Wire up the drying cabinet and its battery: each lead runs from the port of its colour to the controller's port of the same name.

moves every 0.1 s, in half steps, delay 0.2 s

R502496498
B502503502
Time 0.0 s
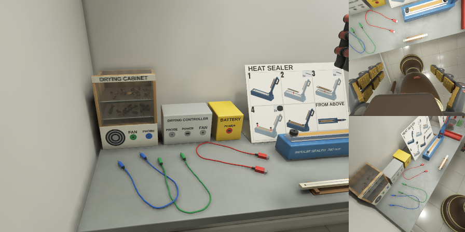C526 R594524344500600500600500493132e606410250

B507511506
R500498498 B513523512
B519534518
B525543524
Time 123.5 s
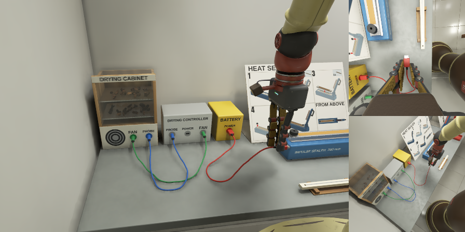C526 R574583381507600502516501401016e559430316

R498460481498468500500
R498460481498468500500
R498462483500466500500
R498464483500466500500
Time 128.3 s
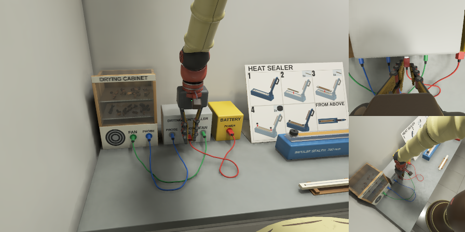C526 R515600415498600508599501513016e532452342

hold
hold
hold
hold
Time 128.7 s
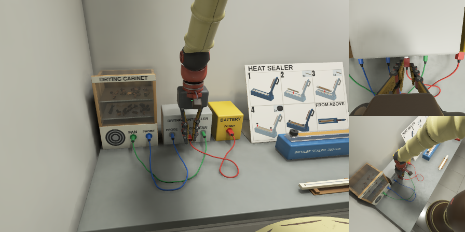C526 R516600415498600507599501513016e532452342

R502496500
hold
R504494501
R504494501
R503494503
hold
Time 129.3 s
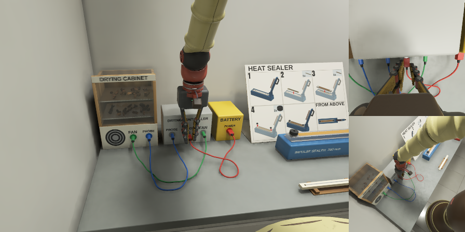C526 R516600415498600507599501513016e532452342

R501498502
R501498502
R503496503
R503496503
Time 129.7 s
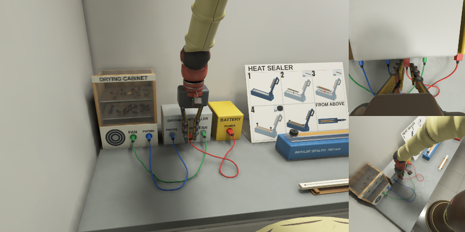C526 R516600416498600507599501513016e532452343

R501496502
R501498502
R501498504
R501496506
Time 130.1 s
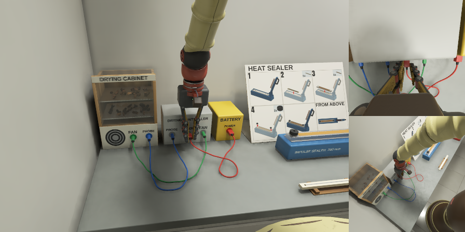C526 R516600417498600507599501513016e532452343

R502496499
hold
hold
hold
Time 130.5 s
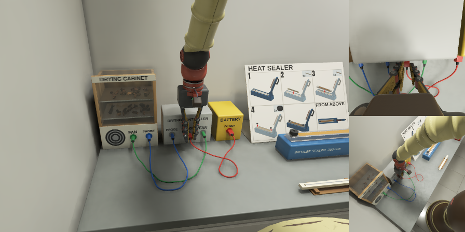C526 R516600417498600507599501513016e532453344

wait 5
R500496498
R500494498
R499494498
hold
hold
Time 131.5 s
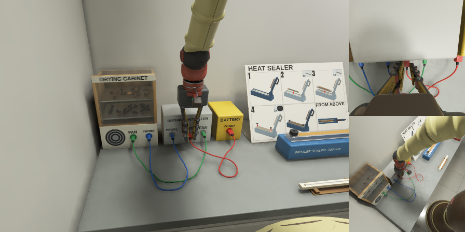C526 R516600417498600507599501513016e532452343

R500498500
R502498500
hold
R502496500
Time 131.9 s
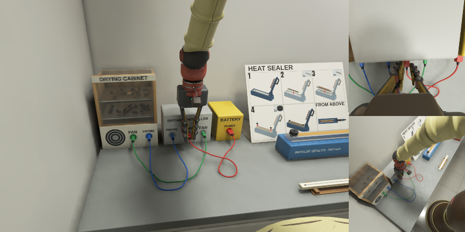C526 R515600417498600507599501513017e532452343

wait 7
R502496500
hold
hold
R501496502
hold
R501496504
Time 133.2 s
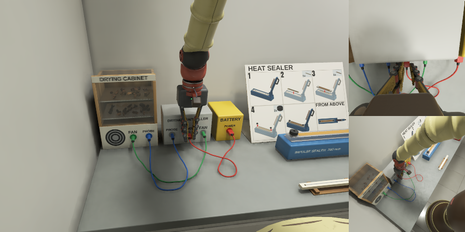C526 R515600417498600507599501513016e532453343

R501496504
R503496507
hold
R503496507
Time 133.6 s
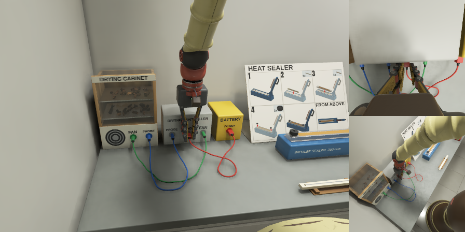C526 R515600417498600507599501513016e532453344

hold
R503496507
hold
R500496508
hold
R500496508
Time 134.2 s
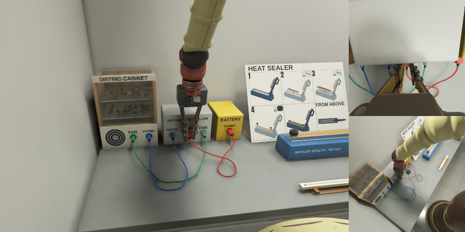C526 R515600418498600506599501513016e532453344

R502494511
hold
hold
hold
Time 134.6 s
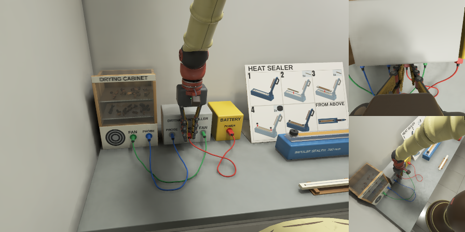C526 R515600418499600506599501513016e532454345

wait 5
R501494504
hold
R501496502
R502496500
hold
